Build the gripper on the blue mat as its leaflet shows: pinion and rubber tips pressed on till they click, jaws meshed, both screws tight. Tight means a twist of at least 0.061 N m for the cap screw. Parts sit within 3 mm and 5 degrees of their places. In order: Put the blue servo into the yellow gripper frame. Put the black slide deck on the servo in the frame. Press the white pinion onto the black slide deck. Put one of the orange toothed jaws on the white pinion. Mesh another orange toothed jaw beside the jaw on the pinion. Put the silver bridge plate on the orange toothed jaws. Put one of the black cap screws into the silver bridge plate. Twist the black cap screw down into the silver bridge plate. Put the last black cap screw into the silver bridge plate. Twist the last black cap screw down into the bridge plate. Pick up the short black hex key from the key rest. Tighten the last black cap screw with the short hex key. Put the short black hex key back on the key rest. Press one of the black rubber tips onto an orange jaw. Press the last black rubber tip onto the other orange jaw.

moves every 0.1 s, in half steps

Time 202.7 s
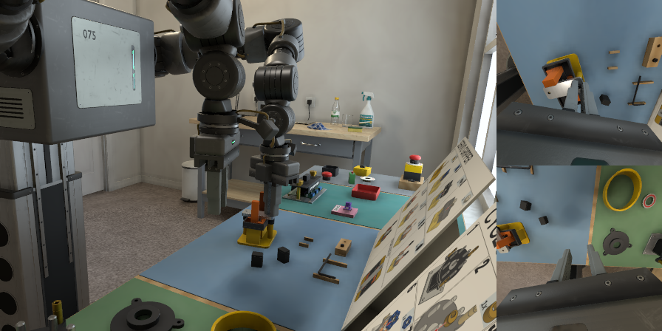C513 R489551393500600500481500402030e468456342 L516573446500600500570500429007e523471498

L499504502500542500500
L500504500500556500500
L500504500500556500500
L500504500500538500500
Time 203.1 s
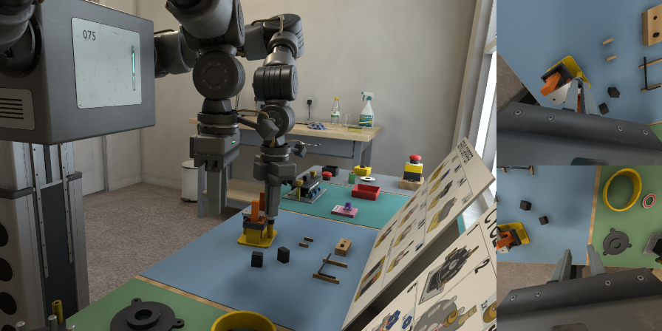C513 R489551393500600500481500402030e468456342 L516573446500600500543500410007e522469496

hold
hold
hold
hold
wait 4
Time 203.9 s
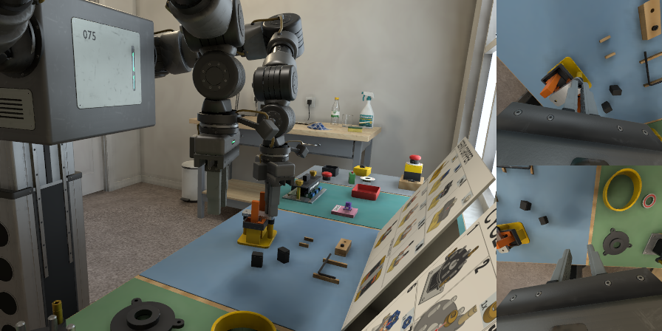C513 R489551393500600500481500402030e468456342 L516573446500600500539500408007e522469496

L500504500500522500500
L500504500500544500500
L500502500500558500500
L500502500500554500500e496488490
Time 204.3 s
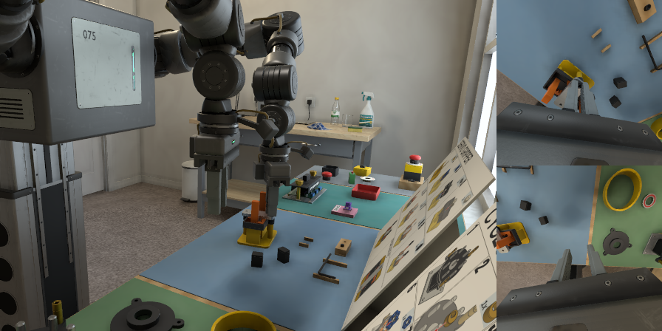C513 R489551393500600500481500402030e468456342 L516573446500600500509500400007e522467495

L500502500500536500500
hold
L500502500500504500500
hold
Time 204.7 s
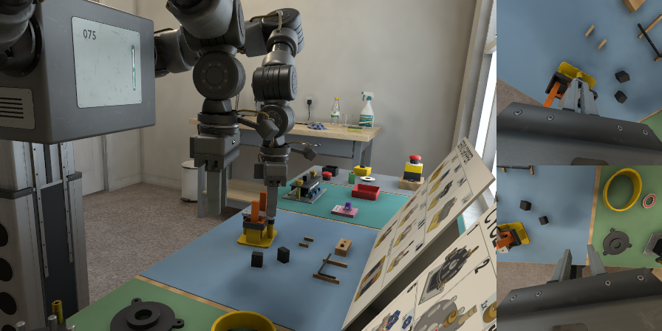C513 R489551393500600500481500402030e468456342 L516573446500600500502500400007e521466495

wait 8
L500500500
L500498500
hold
hold
L500496500500512500500
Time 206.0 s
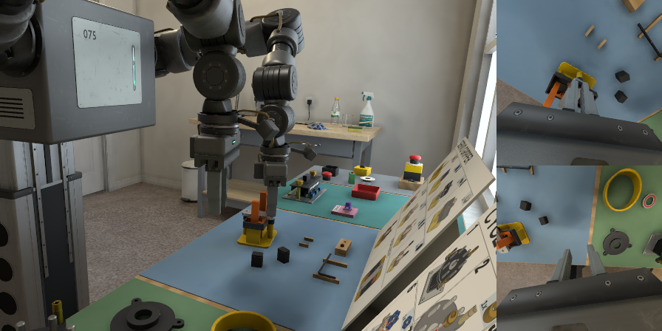C513 R489551393500600500481500402030e468456342 L516573446500600500501500400007e521466495

L500498500500524500500
L501498498500530500500
L500498500500530500500
L500498500500520500500
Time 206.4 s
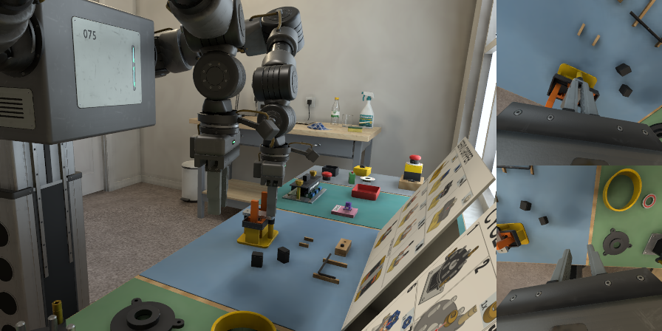C513 R489551393500600500481500402030e468456342 L516572445500600500483500402007e521465494

hold
hold
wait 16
L498500499
L498502499
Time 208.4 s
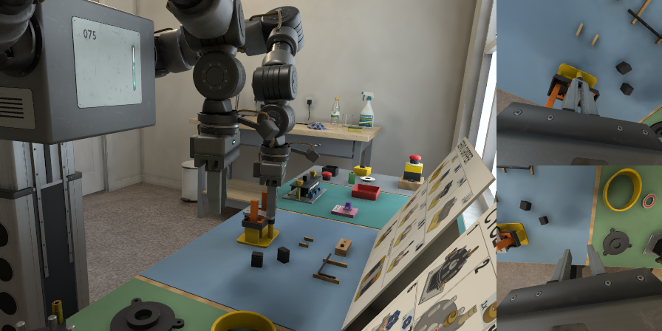C513 R489551393500600500481500402030e468456342 L516572445500600500481500402007e521465494

hold
hold
hold
L498502499500512500500
L498502499500524500500
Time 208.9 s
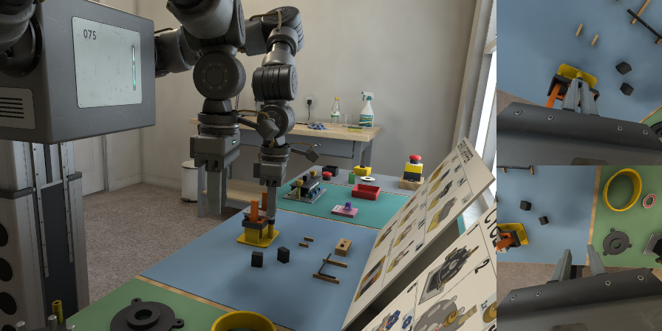C513 R489551393500600500481500402030e468456342 L516573445500600500479500402007e521465494

L497502501500540500500
L497502501500550500500e496488494
L499502502500556500500
L499502502500560500500e499498497
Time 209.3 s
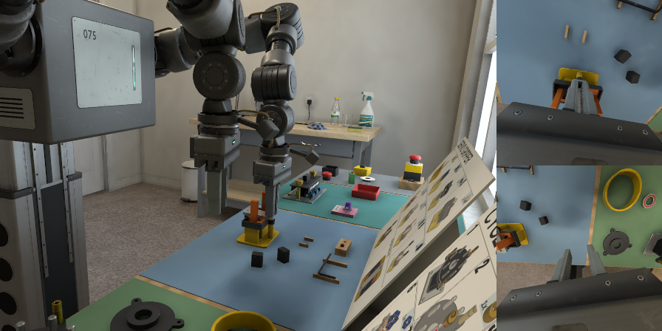C513 R489551393500600500481500402030e468456342 L516573445500600500451500413007e520463493

L499502502500560500500e503510503
L500502500500558500500
L500502500499558502500
L500502500500560500500
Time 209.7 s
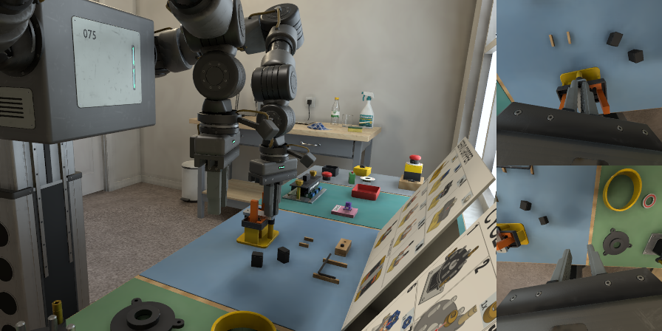C513 R489551393500600500481500402030e468456342 L516573445500600500422500438007e520464493

L500502500500560500500
L500502500500558500500e502510501
L500504500500558500500
L498504499500558500500
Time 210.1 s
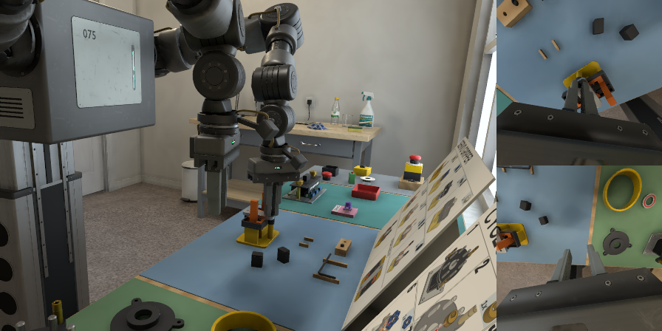C513 R489551393500600500481500402030e468456342 L516573445500600500404500472007e521464493

L500504500500560500500
L498504499500558500500e500502500
L498504499500558500500e504512506
L499504502500556500500
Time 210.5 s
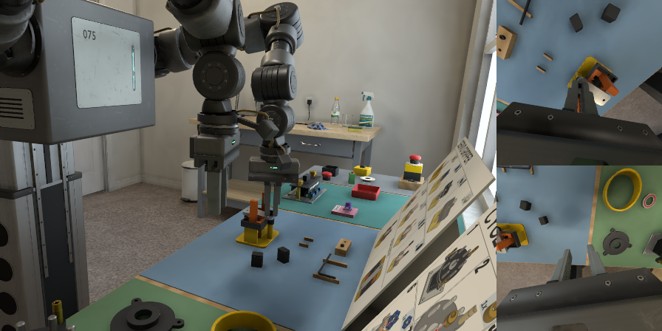C513 R489551393500600500481500402030e468456342 L516573445500600500401500511007e520464493

L499504502500548500500
L499504502500536500500
L499504502500520500500
hold
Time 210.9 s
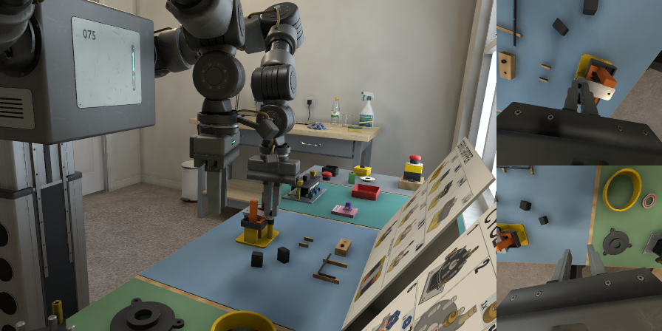C513 R489551393500600500481500402030e468456342 L516573445500600500406500535007e520464493

hold
hold
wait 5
L499502502502500501514
L499500502502500501509
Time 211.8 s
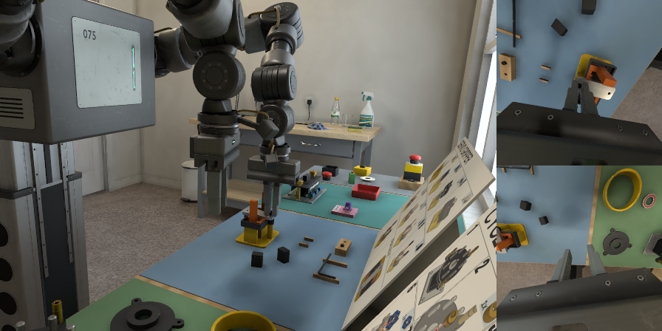C513 R489551393500600500481500402030e468456342 L516573445500600500407500536010e520463493

hold
hold
hold
L500498500
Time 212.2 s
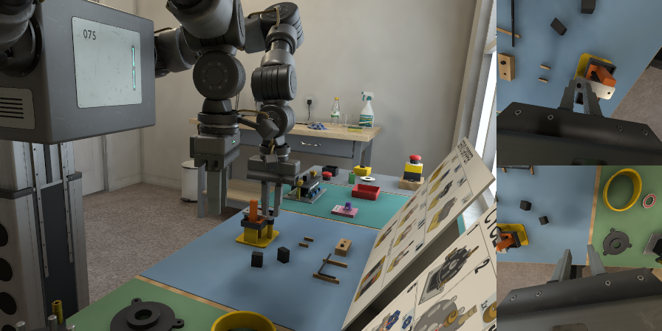C513 R489551393500600500481500402030e468456342 L516573445500600500407500536016e520463493

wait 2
L500500500
hold
L500496500498500499503
L503480499
L507466499500496500500
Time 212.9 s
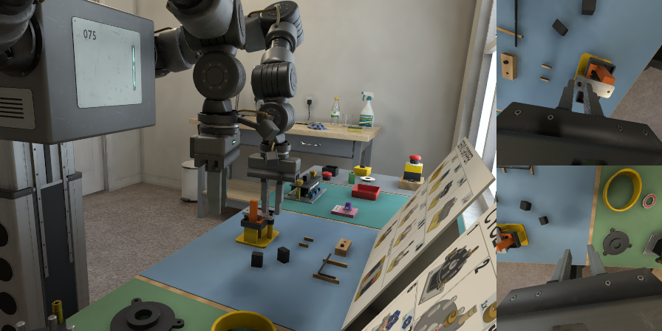C513 R489551393500600500481500402030e468456342 L516570445500600500407500536019e520462493

L510464498500486500500
L512476496500474500500
L515488495500464500500
L517496496500460500500
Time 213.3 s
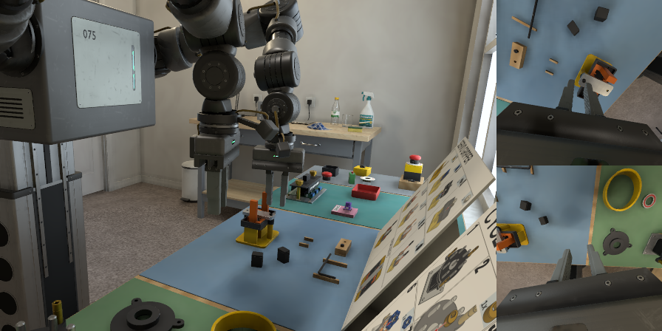C513 R489551393500600500481500402030e468456342 L519566445500600500402500519019e520460495

L515498495500458500500
L515498495500458500500
L515498495500458500500
L515498495500460500500
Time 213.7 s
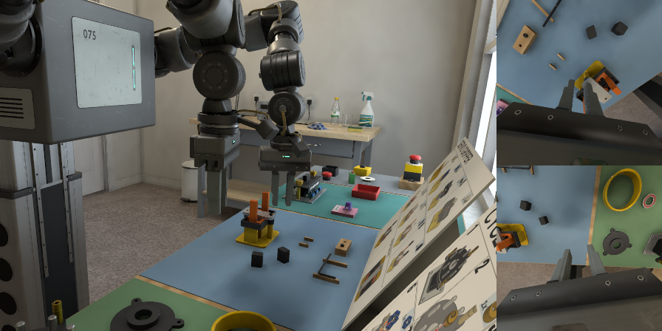C513 R489551393500600500481500402030e468456342 L522566444500600500400500490019e520462495

L515498495500460500500
L516498494500460500500
L517500496500458500500
L517500496500458500500
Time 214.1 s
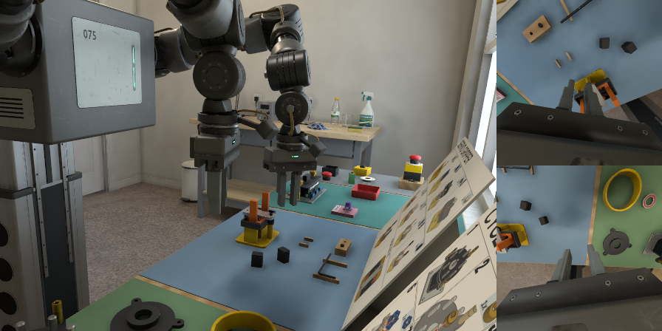C513 R489551393500600500481500402030e468456342 L525565443500600500407500464019e521464495

L517500496500458500500
L518498494500458500500e500504496
L518500494500458500500
L516500494500460500497
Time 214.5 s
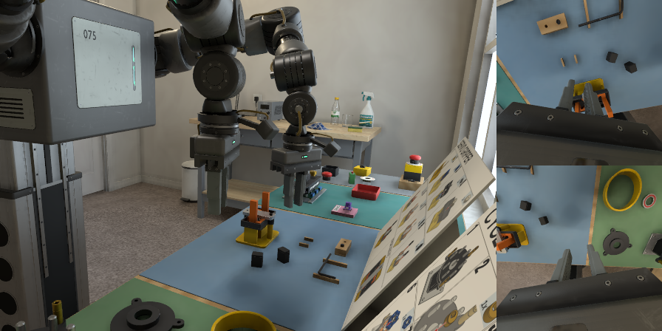C513 R489551393500600500481500402030e468456342 L529565442500600500423500437019e521466495

L516502494500460500500
L518504494500458500500
L518504494500458500500
L518504492500458500500
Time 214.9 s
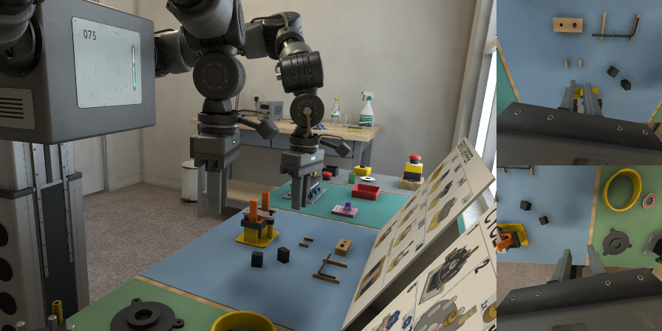C513 R489551393500600500481500402030e468456342 L532566441500600500440500420016e522468495

L516504492501460498500
L516504492501460498500
L516506494500458500500
L520506493500458500500
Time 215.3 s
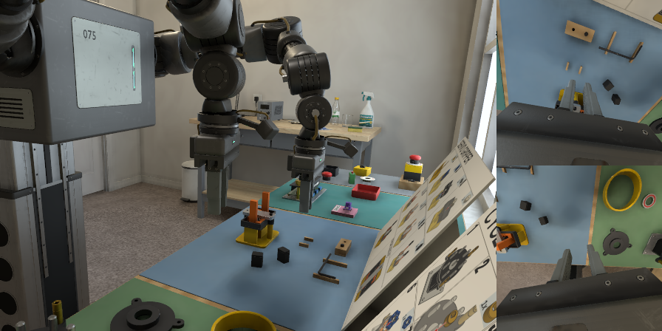C513 R489551393500600500481500402030e468456342 L535567439500600500465500406016e522471493

L519508495500458500500
L518508492500460500500
L517508490500460500500
L519508491500458500500
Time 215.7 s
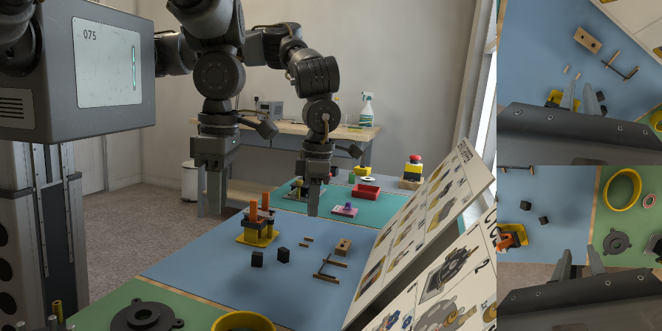C513 R489551393500600500481500402030e468456342 L539569437500600500491500400016e522474491

L518508492500458500500
L520508493501458498500
L519506491501460498500
L519508491500458500500
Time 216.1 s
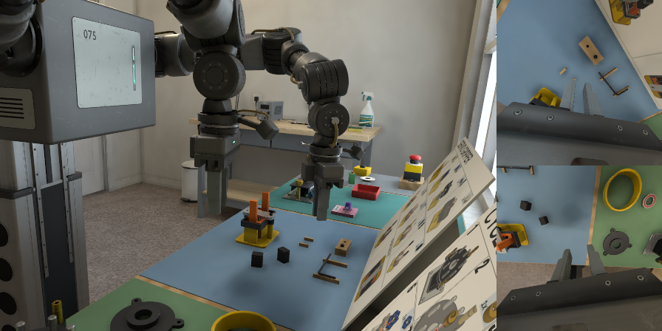C513 R489551393500600500481500402030e468456342 L543570436500600500519500402016e521478489

L519508491500458500500
L520508493500458500500
L520508493500458500500
L520508493500458500500
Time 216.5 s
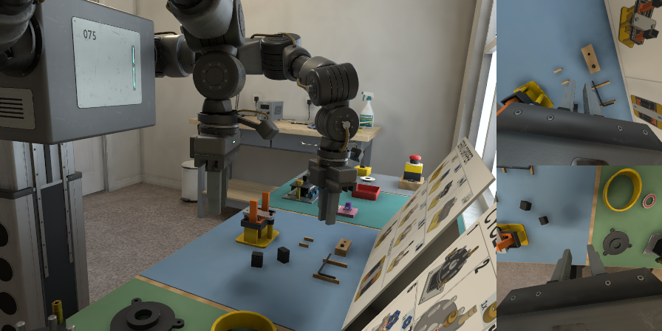C513 R489551393500600500481500402030e468456342 L546572435499600500546500411016e520481486

L521506491501460498500
L521506491501460498500
L520508493500458500500
L520512493500458500500
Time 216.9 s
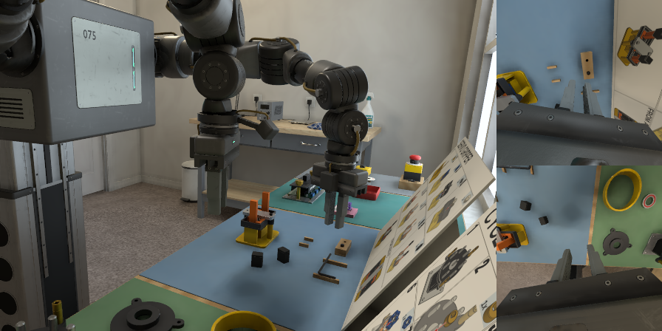C513 R489551393500600500481500402030e468456342 L550573433499600500569501427016e519484482

L519518495498458499500
L518528494501460498500
L519534497501460498500
L517536496500464500500
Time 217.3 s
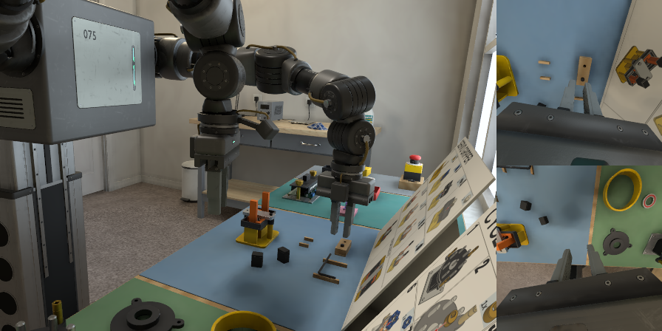C513 R489551393500600500481500402030e468456342 L554579432500600500586500448016e517490476

L512534498
L505528498500492500500
L503520499
L500512500
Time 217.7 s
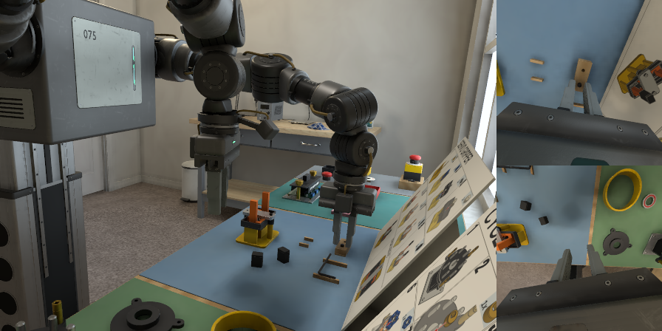C513 R489551393500600500481500402030e468456342 L555584432500600500589501454016e514495472

L500508500
L502504501
hold
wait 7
L500500500500500500484
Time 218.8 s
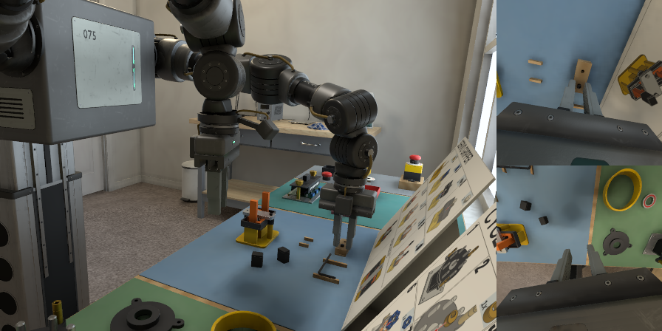C513 R489551393500600500481500402030e468456342 L555584432500600500589500454016e514496472

hold
hold
hold
hold
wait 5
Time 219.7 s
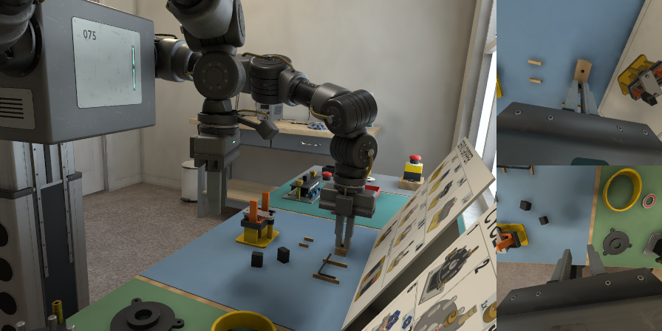C513 R489551393500600500481500402030e468456342 L555584432500600500589500454007e513496472

L497488501
L495474502
L497452501
L496440498500498500500e514448519
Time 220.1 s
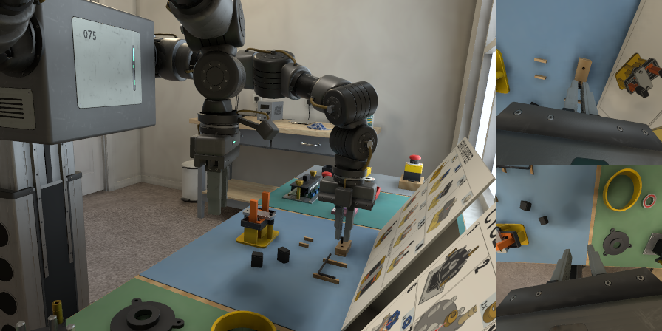C513 R489551393500600500481500402030e468456342 L555579432500600500589500454007e515492474

L490438504500490500500e517440531
L474448511500480500500e524444547
L461456516499470502500e523454555
L451462519499464502500e520460556
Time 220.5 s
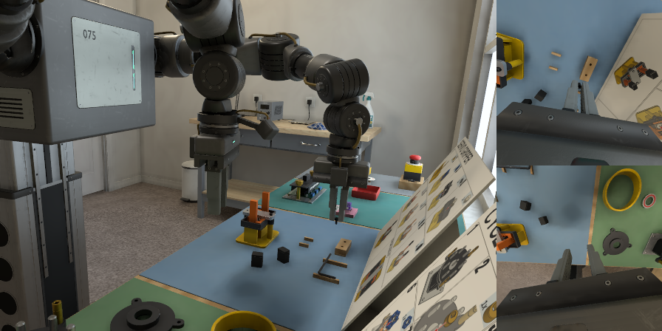C513 R489551393500600500481500402030e468456342 L550569434500600500595500467007e519482482

L447464519499460502500e515460552
L447464517500460500500e511460546
L447466517500460500500e508464538
L448468520499462502500e506462537
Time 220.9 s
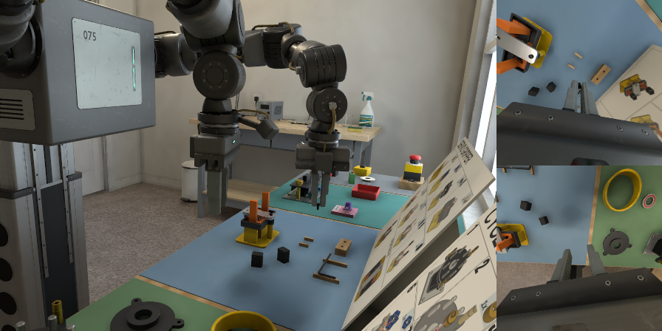C513 R489551393500600500481500402030e468456342 L540562437501600500600499494007e522474491

L448474521499462502500e504464532
L446478521501462503500e501466524
L443480522502460501500e499462523
L441484523502460501500e496458520
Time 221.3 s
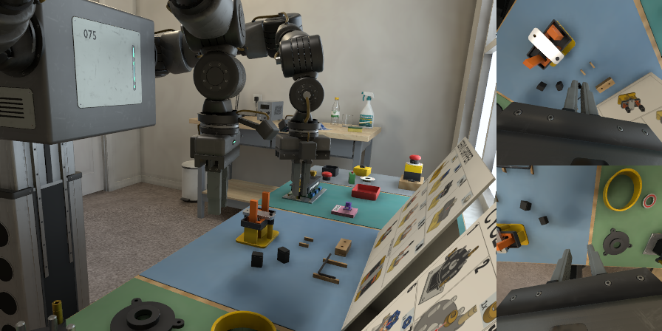C513 R489551393500600500481500402030e468456342 L529558441501600500598499519007e522467497

L436488523499460502500e499472523
L434492522499460502500e501488522
L434496522499462502500e504502521
L437500526500462500500e503502519
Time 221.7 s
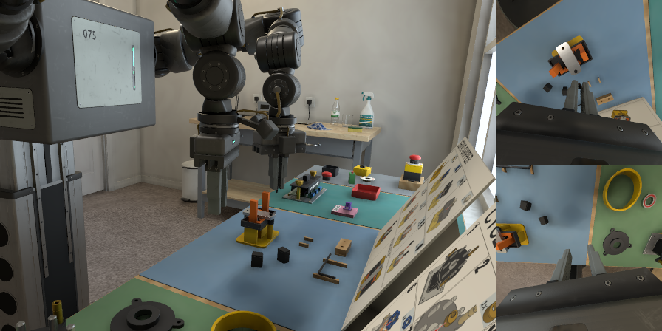C513 R489551393500600500481500402030e468456342 L517556446500600500590500544007e522464501

L435500525500460500500
L437504526502462501500
L443512522501466503500
L453524519499472502500
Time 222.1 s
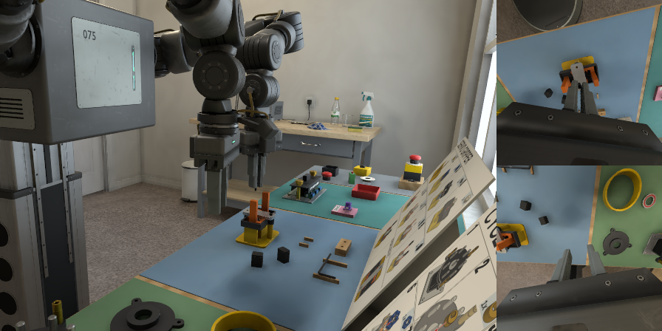C513 R489551393500600500481500402030e468456342 L505558450500600500577500564007e523465503

L469540511
L485552505500494500500
L494548500
L498536499
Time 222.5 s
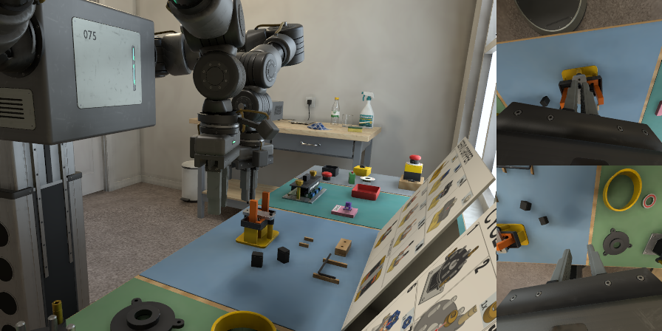C513 R489551393500600500481500402030e468456342 L502567451500600500573500568007e524472502

L499520497500500500500
L498514499
hold
L497504501
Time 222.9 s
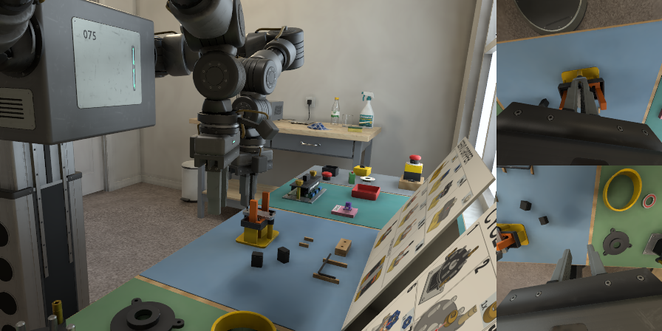C513 R489551393500600500481500402030e468456342 L502569451500600500573500568007e524475502

hold
hold
L500500500
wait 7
L502502501
L503502503
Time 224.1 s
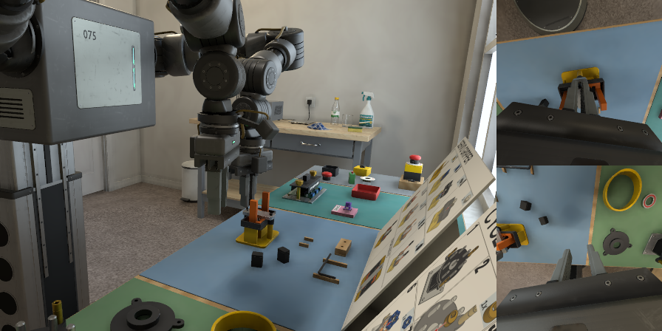C513 R489551393500600500481500402030e468456342 L502570451500600500573500568007e524475502

hold
hold
L500500500
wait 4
L500500500
hold
hold
hold
L498502499
